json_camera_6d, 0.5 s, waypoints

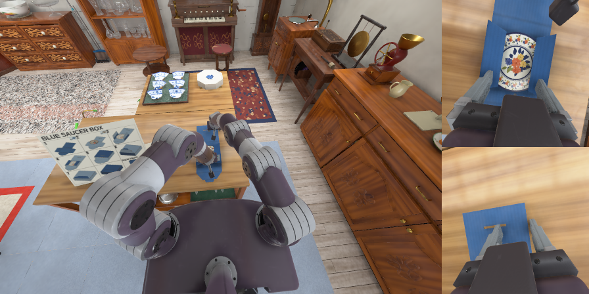R -46 -122 1018, -9 14 99, 99 -7 10, 60. L -71 70 861, -3 13 99, 100 -7 4, 94. Base. Camera 799, 0 -55 -83
{"right": {"position": [-0.046, -0.122, 1.018], "rotation": [-0.077, -0.989, 0.129, 0.993, -0.065, 0.097], "gripper": 0.060}, "left": {"position": [-0.071, 0.070, 0.861], "rotation": [-0.073, -0.989, 0.130, 0.997, -0.068, 0.044], "gripper": 0.094}, "base": [0.000, 0.000, 0.000]}

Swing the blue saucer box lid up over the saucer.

{"right": {"position": [-0.051, -0.122, 1.019], "rotation": [-0.076, -0.988, 0.133, 0.993, -0.063, 0.101], "gripper": 0.060}, "left": {"position": [-0.071, 0.073, 0.864], "rotation": [-0.065, -0.989, 0.135, 0.997, -0.060, 0.042], "gripper": 0.094}, "base": [0.000, 0.000, 0.000]}
